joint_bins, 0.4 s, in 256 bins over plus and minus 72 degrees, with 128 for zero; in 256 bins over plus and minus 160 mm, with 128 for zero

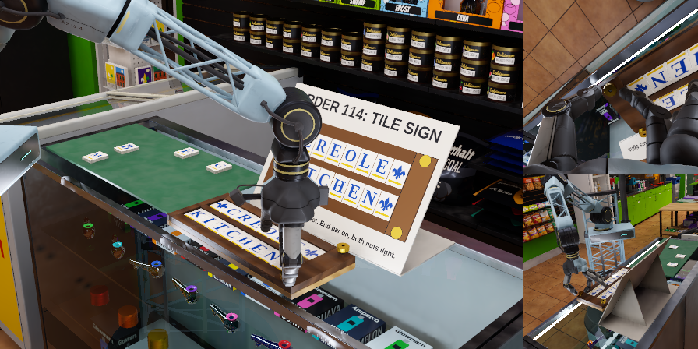R joints 42 51 44 89 -39 58 -85, 780 -178 57, -1 1 -100, -15 99 1, 29, tips 0 -27 176, 30 125 157, 0 25 178, -30 124 157. Torso joints 580. Camera 817 -1238 678, -7 92 -39, 100 8 1

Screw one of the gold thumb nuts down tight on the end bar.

135 136 142 127 114 136 66 49 128 128 128 128 128 128 128 128 128 128 128 128 128
